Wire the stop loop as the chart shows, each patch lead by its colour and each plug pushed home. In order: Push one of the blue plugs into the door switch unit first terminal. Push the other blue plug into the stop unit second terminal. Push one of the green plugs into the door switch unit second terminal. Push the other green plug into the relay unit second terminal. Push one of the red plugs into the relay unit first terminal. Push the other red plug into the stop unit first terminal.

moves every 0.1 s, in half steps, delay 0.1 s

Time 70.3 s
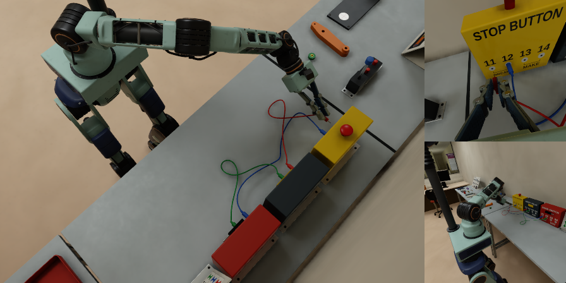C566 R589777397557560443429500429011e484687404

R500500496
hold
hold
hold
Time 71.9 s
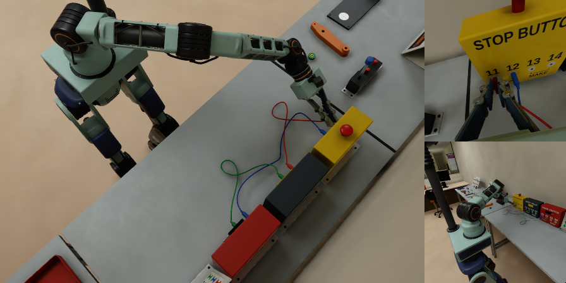C566 R595777391557560444431499428011e484691404

R512496480
R513496479
hold
R515496478
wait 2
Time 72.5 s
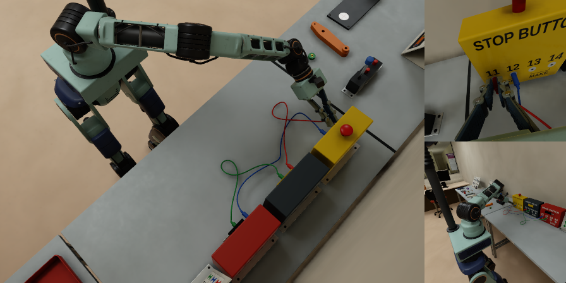C566 R595777391557561445431500428011e484691403

R508498486
R503500494
R500500500
R497502504
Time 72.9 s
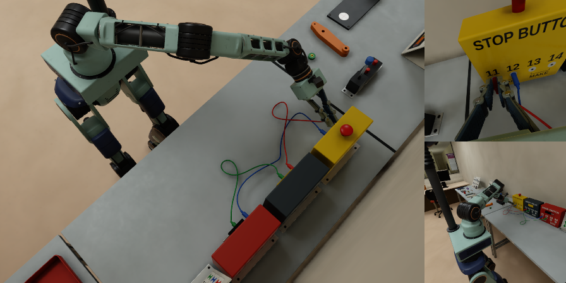C566 R595778391558560444431500428011e484690403

R496502505
hold
hold
R500500500500500500500
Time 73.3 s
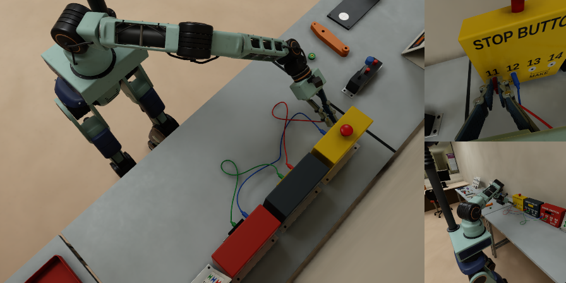C566 R595778391558559444430500428011e485690404

hold
hold
hold
R499500503500500500522
hold
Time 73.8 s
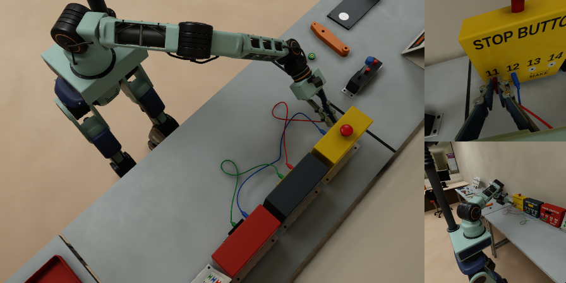C566 R595778391558559444431500428011e484690404

hold
hold
hold
hold
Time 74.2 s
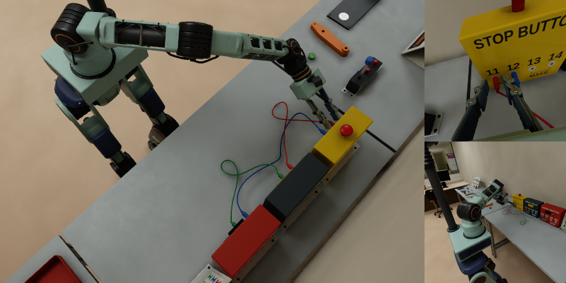C566 R595778392558559444431500428034e485690404

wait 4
R501500497
hold
R499500498
hold
hold
R496496505
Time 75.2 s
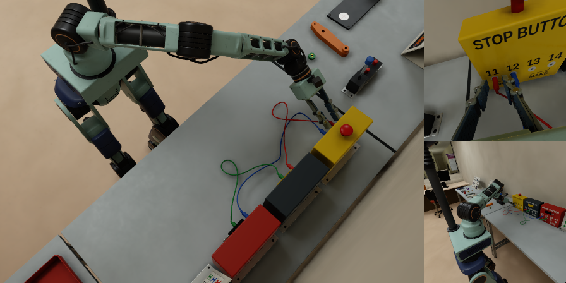C566 R595778391558559444431500428034e484690404

R491490512
R483474519
R474460524
R464444534
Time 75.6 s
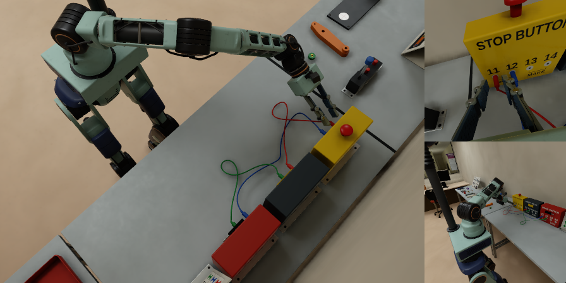C566 R592774394558559444431500428034e484687404

R455432542501502502500e479432496
R448424550e476428498
R444422552e472426504
R450430549e473434508
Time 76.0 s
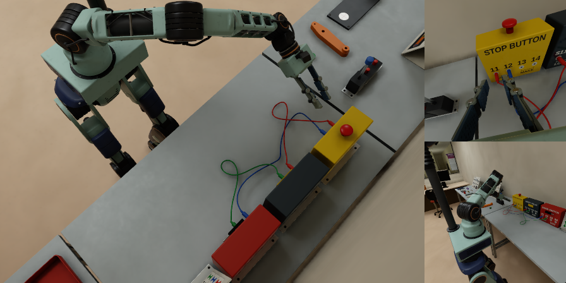C566 R582759404558559444431500428034e480672403

R458446540e477450508
R470462528
R480476518
R491490509
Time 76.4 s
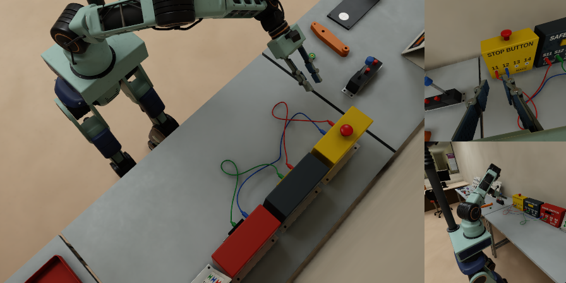C566 R574748412558559444431500428034e475660405

R499498503500500500500
hold
hold
hold
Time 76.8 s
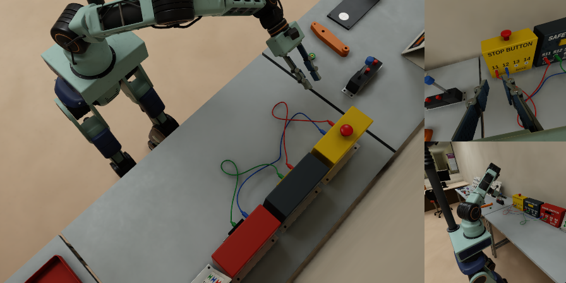C566 R573747413558559444430500428034e474659406

hold
hold
hold
hold
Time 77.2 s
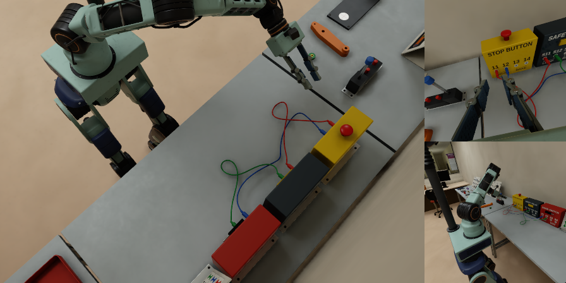C566 R573747413558559444430500428034e474659406

done
